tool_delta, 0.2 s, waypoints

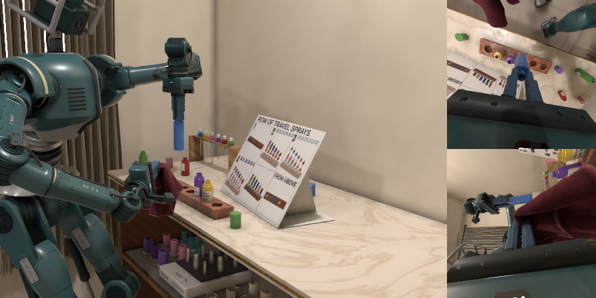R -189 325 1369, 24 -26 94, 8 97 25, 5. L -140 209 1559, 0 100 -1, -60 1 80, 16. Base. Camera 497, 0 20 98, 100 0 0

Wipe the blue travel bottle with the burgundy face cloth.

R500500500500500500495 L564451501501501467484 B500500500
